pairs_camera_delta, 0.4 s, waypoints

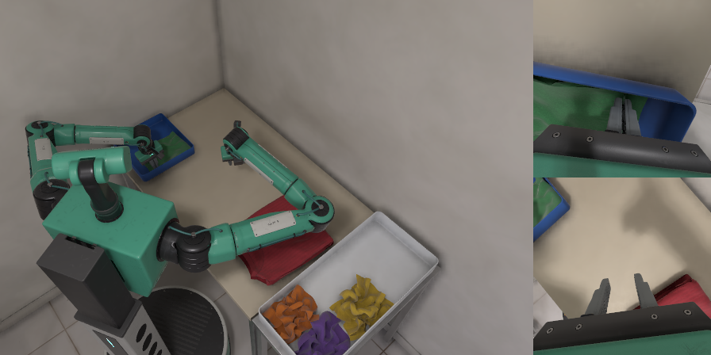R -115 -63 1700, -6 31 95, 98 -14 10, 39. L -499 -52 1971, 6 57 82, -76 55 -33, 3. Base. Camera 1543, 0 -61 -79

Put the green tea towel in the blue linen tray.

R: position x=+0 y=+0 z=+0 | L: position x=-1 y=-1 z=-1 rotation rx=-1.4 ry=-1.3 rz=+1.1 grip=+2 | base forward=+0 left=+0 turn_left=+0.0
